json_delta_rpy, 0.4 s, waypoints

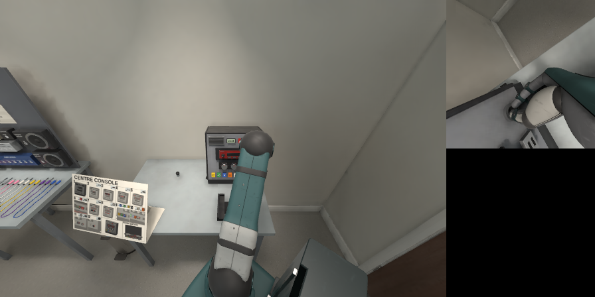R 283 -546 94, 65 -72 -24, -44 -10 -89, 3, tips 15 38 124, 21 54 124, 4 57 125. Base. Head -50 36. Camera -5 107 808, 52 -62 -58, -77 -64 0

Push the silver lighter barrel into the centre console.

{"arm": {"position": {"x": 2.6, "y": -1.3, "z": 0.6}, "rotation": {"roll": -0.2, "pitch": 0.0, "yaw": 0.1}, "grip": 0.04, "thumb": {"thumb_x": 0.1, "thumb_y": -1.0, "thumb_z": 0.3}, "index": {"index_x": 0.1, "index_y": 3.7, "index_z": 1.3}, "middle": {"middle_x": 0.0, "middle_y": 2.4, "middle_z": 0.4}}, "head": {"pan": -0.1, "tilt": 0.0}}
